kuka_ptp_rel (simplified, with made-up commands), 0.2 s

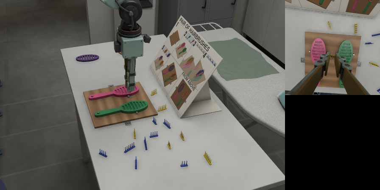R joints 12 48 83 -1 50 -8, 900 -191 974, -1 -1 -100, -6 -100 1, 17. Torso joints 153. Base. Camera 572 -1287 1779, 27 75 -60, 95 -32 1

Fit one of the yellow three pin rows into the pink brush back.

PTP_REL {A1 -2.41, A2 1.47, A3 -3.09, A4 -0.24, A5 1.58, A6 0.24}
GRIP(0.0)
